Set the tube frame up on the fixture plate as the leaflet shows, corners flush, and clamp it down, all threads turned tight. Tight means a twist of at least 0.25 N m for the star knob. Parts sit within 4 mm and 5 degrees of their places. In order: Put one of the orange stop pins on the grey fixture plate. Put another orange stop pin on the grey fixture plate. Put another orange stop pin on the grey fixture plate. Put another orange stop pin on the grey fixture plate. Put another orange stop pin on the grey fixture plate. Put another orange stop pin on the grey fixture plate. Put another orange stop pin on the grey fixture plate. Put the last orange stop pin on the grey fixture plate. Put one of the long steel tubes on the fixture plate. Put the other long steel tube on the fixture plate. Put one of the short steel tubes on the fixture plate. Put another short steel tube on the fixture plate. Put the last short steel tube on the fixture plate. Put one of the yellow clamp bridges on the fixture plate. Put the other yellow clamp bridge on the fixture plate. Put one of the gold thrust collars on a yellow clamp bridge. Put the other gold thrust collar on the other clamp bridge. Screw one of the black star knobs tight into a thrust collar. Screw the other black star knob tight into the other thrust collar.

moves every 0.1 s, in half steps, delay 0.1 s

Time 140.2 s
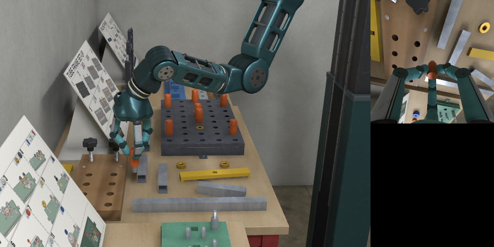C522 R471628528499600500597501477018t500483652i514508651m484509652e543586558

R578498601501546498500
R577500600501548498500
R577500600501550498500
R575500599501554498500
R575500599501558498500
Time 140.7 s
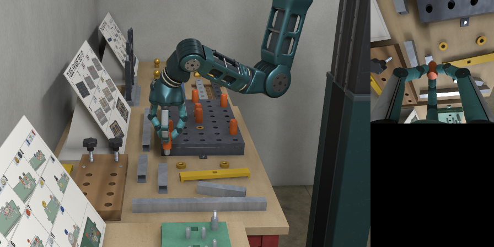C522 R491627555500600499580500440018t500483652i514508651m484509652e561593571

R576500598503560499500
R573500594503562499500
R560500577501554498500
R543502558501542498500
R529508542501532498500
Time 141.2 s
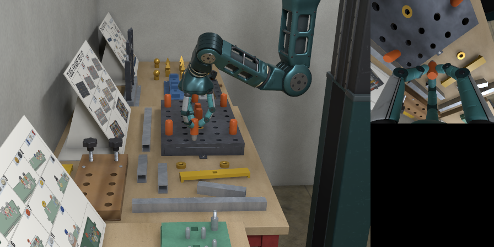C522 R509627578499600499539500408018t500483652i514508651m484509652e576594578

R522512531501524498500t500519490i479486486m521486486
R513510519503514499500i479486486m521486486
Ri479486486m521486486
Ri479486486m521486486
Ri479486486m521486486
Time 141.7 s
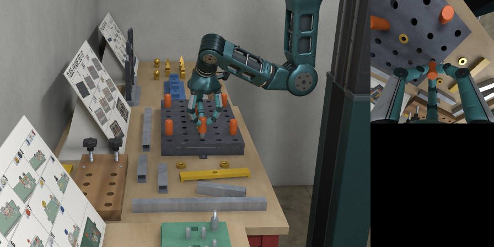C522 R514629585500600500522500402018t500483652i514508651m484509652e580594578

Ri479486486m521486486
Ri479486486m521486486
R503506499i479486486m521486486
R503518499502500501500i479486486m521486486
R503530499i479486486m521486486
R503534499i479486486m521486486
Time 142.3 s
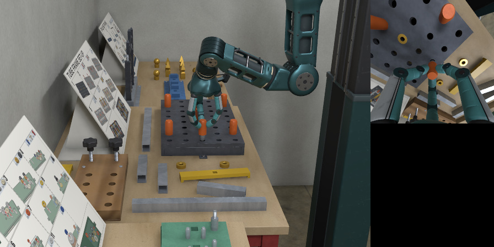C522 R515632585500600501522501402018t500483652i514508651m484509652e581594578

R501528498i479486486m521486486
Ri479486486m521486486
R500502500i479486486m521486486
Ri479486486m521486487
Ri479486486m521486487
R500502500t500510495i489493494m511492494
R500504500t500501500i499500500m501500500
Rt500499500i501500500m499500500
R500502500t500498500i501501500m499501500
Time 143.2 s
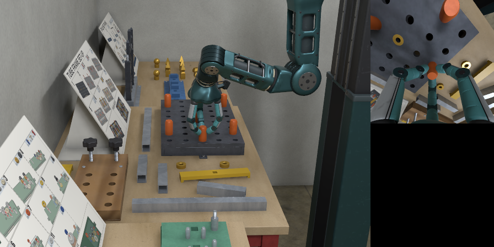C522 R515636585499600501522501402020t500482652i515509652m483510652e582593579

R500500500i502501500m499501500
R500498500t500498500i502501500m498501500
R500482500t500490500i508505500m492505500
R500460500t500488500i511506500m490506500
R487450511501506503500t500490500m492505500
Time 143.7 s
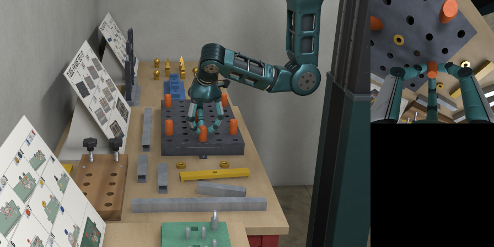C522 R515635585500600501522501402028t500478652i518511652m480512652e582593579

R466456532501518507500
R455472544501524507500
R455486544502524505500
R451496546501526503500
R443500553499530502500
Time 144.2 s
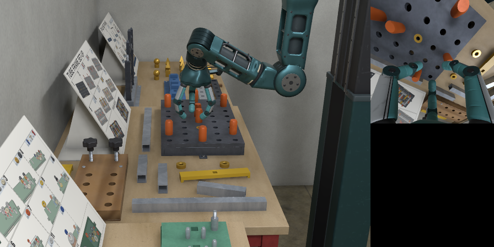C522 R507626593495600502508502400048t500468652i528516652m472516652e572594577

R429500566499536502500
R416500577499542502500
R418500576500542500500
R433500563500532500500
R447500550499524502500
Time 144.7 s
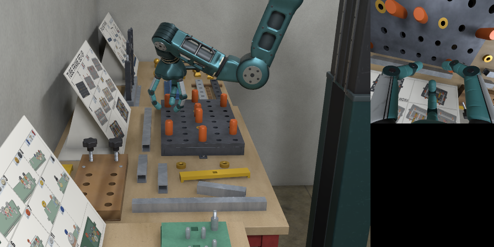C522 R487626611496600502472501404048t500468652i528516652m472516652e549590581

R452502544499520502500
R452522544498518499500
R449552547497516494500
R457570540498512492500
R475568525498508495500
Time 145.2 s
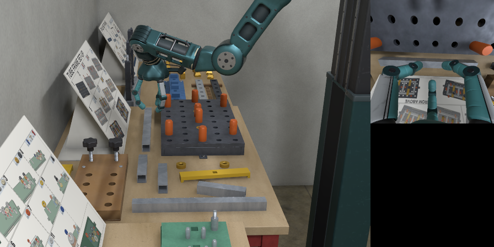C522 R474633623498600501456500410048t500468652i528516652m472516652e532582588

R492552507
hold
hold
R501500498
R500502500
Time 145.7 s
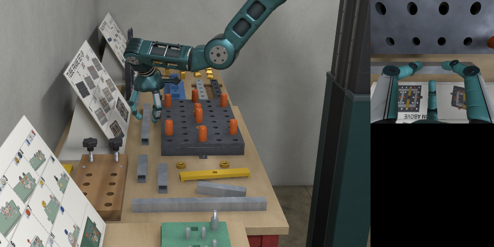C522 R472642625500600500454500411048t500468652i528516652m472516652e527579591

hold
R498496508
R497488521
R496488539
R494494556
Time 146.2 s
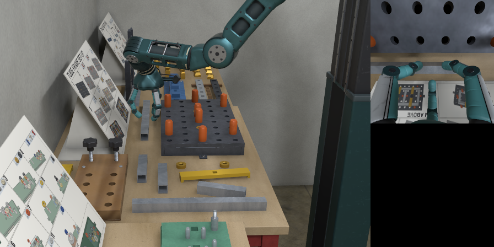C522 R471641628500600500454500411048t500468652i528516652m472516652e526578592

R490502559
R491510548
R497512530
hold
hold
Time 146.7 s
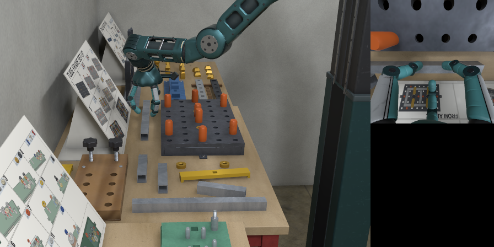C522 R470642640500600500454500411048t500468652i528516652m472516652e522573598

hold
hold
R496496503500488500500t500502500i499499500m502499500
R494494506500474500500t500503499i496498499m504497499
R494494510500460500500t500501500i499500500m501499500
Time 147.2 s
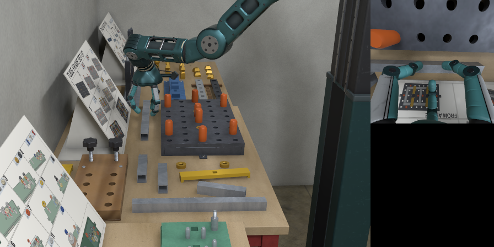C522 R469642640500600500457500410047t500468652i528516652m472516652e522574598

R494498510500450500500t500504499i495497499m505497499
R491500511500442500500t500509497i490494496m510494496
R491500511500440500500t500501500i499499500m501499500
R490500513500440500500t500496502i504502502m496502502
R492500514500440500500
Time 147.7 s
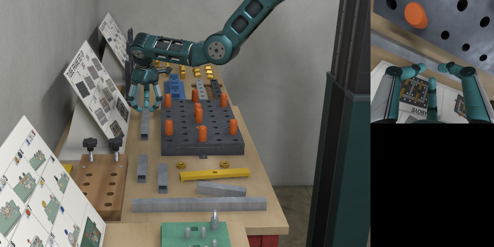C522 R467641643500600500506500400033t500474651i521512650m479512650e527577598

R492500514500440500500t500497501
R493500512502444501500
R494502510501456503500
R496504507499468502500
R498506503500484500500
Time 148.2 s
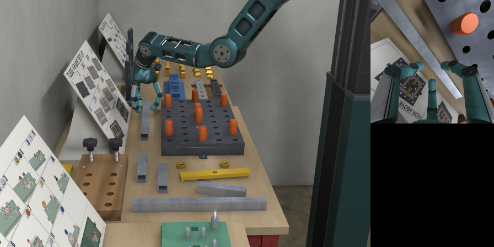C522 R465641646500600500550500414043t500470652i526515653m474515653e532580599

R500504500500494500500
hold
hold
R500518500
R500538500
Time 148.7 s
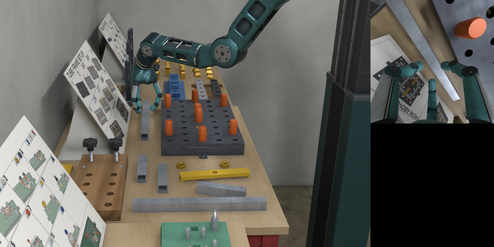C522 R465642646500600500555500416043t500470652i526515653m474515653e533580599

R500546500
R500540500
R500524500
hold
hold
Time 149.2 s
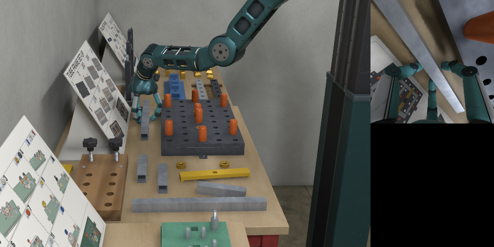C522 R465651646500600500555500416043t500470652i526515653m474515653e531579600

hold
Rt500503500i497499500m503498500
R500502500t500508500i493496500m508496500
R500500500t500512500i489494500m510494500
Rt500503499i496497498m505497498
R500500500t500505496i489494494m510494494
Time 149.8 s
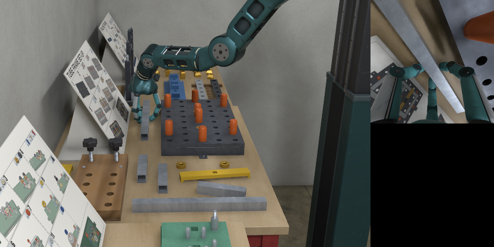C522 R465651646500600500555500416033t500476653i523513654m479512654e531579600

Rt500509494i483490490m514492491
Ri485491492
R500496500m512493494
R500494500
R500490500t500506498
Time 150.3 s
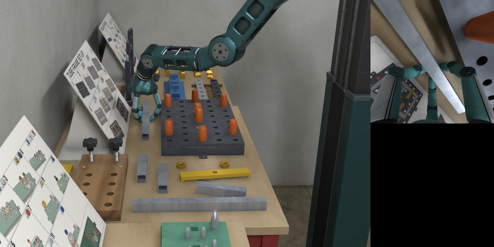C522 R465651646500600500555500416028t500479650i523513652m483510650e531579600

R500472500t500506498i483490492m511494495
R500452500t500508497i481489491m512493494
R504442497t500509496i479488489m514492492
R507440495t500510495i477487488m515491491
R512456491499500497500
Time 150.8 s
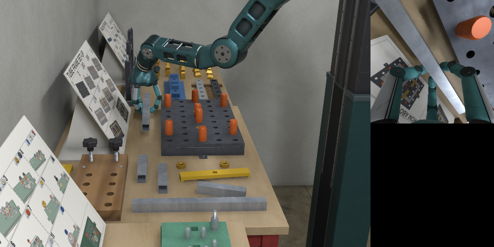C522 R465642646500600500555500416026t500482650i524514653m485509650e533580599

R516474488t500508496m514492492
R527492481
R531496478501500498500
R522498485
hold
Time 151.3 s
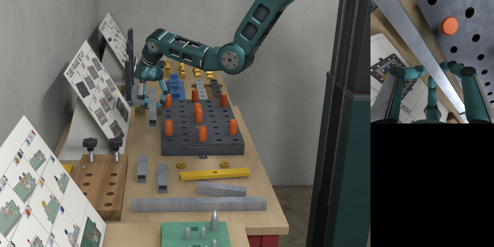C522 R471638642501600500555500416025t500482649i524514653m486508649e538584596

hold
hold
R500496500
R501486498e497488501
R501470498e497472501
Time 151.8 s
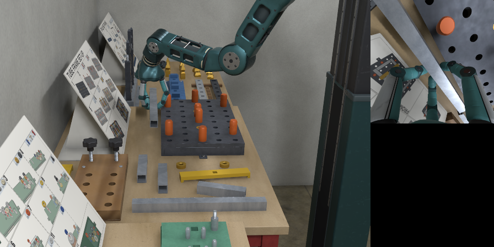C522 R471638642501600500555500416025t500482649i524514653m486508649e539584596

R500454500e497458501
R500446500e497454501
R500444500e497454501
R501450498e497454501
R501462498e497454501
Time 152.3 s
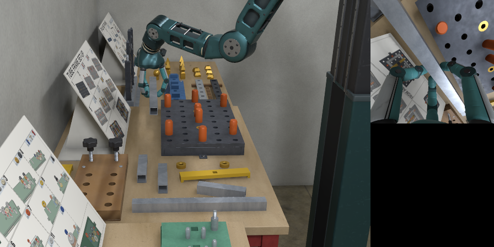C522 R471626642501600500555500416025t500482649i524514653m486508649e539575596

R503480499
hold
hold
hold
hold
R512484491499500497500
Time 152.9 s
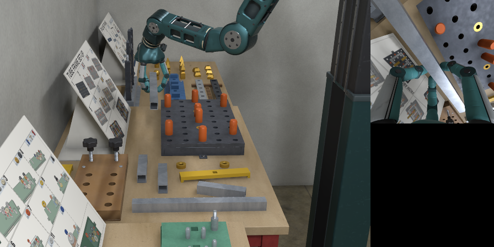C522 R472623642501600500555500416025t500482649i524514653m486508649e539569595

R525474480
R547478465500502496500
R565490454500502496500
R572500449499500493500
R566504452
